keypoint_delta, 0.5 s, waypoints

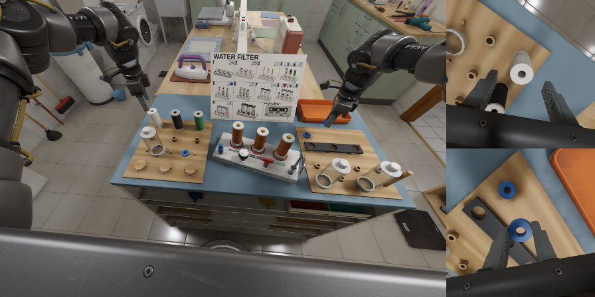R 442 473 491, 0 100 -1, 48 0 88, 32. L -325 429 560, 0 100 0, -27 0 96, 66. Camera 1461, 0 80 60, 100 0 0

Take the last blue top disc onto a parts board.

R528563504514500528484500472 L499500500
